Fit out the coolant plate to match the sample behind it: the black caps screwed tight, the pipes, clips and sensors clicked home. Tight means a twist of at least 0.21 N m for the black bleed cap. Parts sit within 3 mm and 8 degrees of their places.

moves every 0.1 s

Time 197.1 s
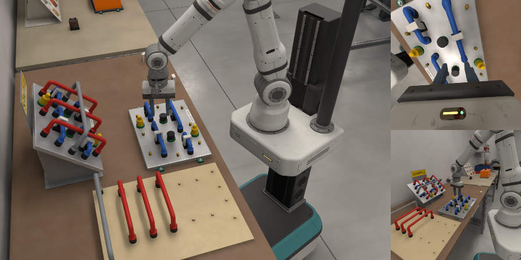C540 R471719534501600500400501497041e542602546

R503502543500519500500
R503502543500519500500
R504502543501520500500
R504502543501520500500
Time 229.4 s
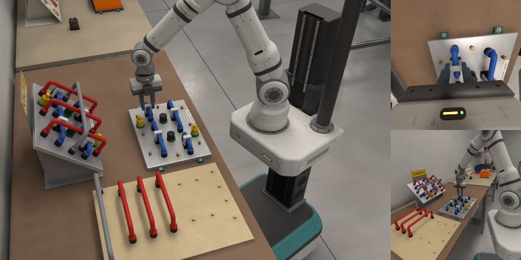C540 R457729555500600499595500532027e526609552

hold
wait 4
R500498500500500500510
R500499500500500500509
R500500500
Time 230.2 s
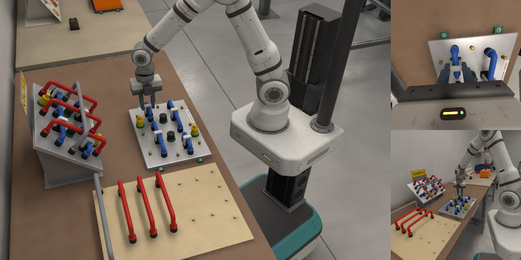C540 R456729555500600499595500532033e525609552

hold
hold
hold
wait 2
R501490500
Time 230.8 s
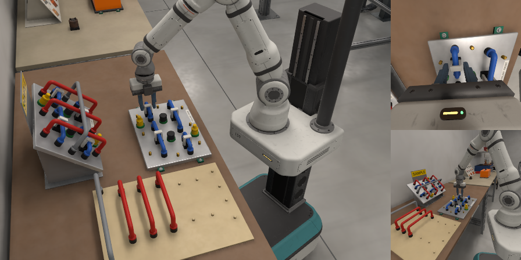C540 R457729555500600499595500532036e525609552

R501480499
R501470495
R503468487
R506475470
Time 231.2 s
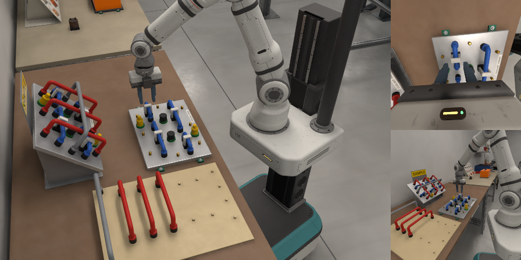C540 R457718552500600499595500532036e532605551

R510485453
R511494444
R512497442500500500491
R512499443
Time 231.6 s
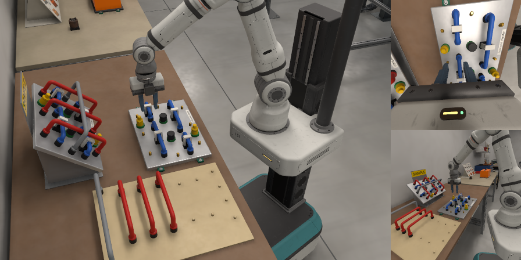C540 R462714532500600500595500532036e537604544

R512499442
R512500442
R513500442
R513500442
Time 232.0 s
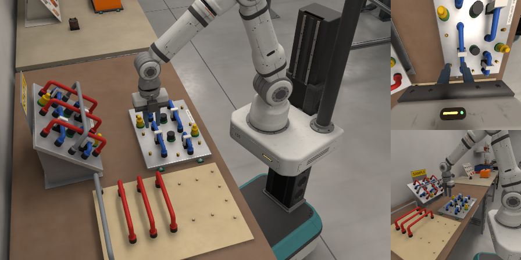C540 R467714508500600500595500532027e538604537

R512499442
R512500442
R512500442
R512500442
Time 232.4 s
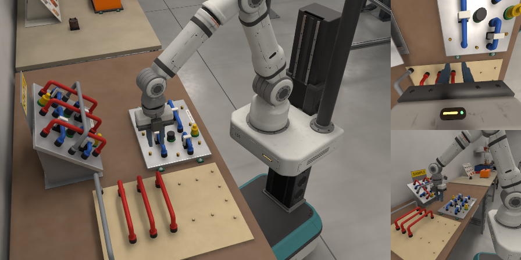C540 R473714485500600500595500532027e538606528

R512499442
R512499442
R512500443
R512501445
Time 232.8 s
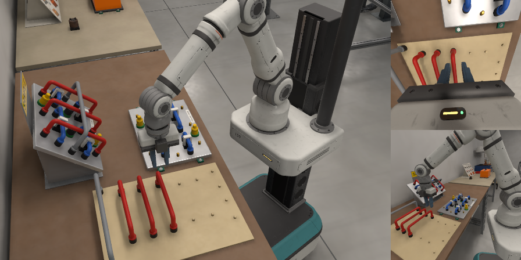C540 R478713461500600500595500532027e536610517

R511502449
R508507463
R504512480
R501513493
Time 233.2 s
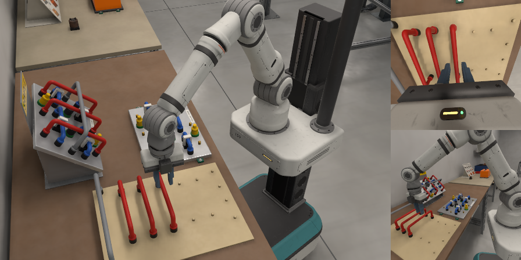C540 R481716446501600501595499532027e534614508

R500511498
R500507500500499500500
hold
hold
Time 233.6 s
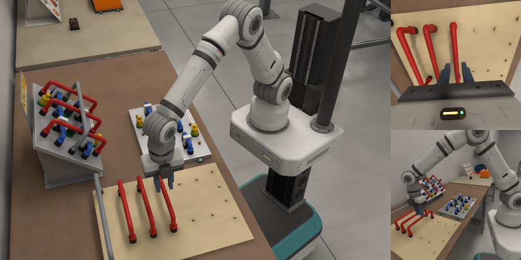C540 R481719445501600500595499532027e533616507

hold
R501507500
R501514500
R500517500
R500513500
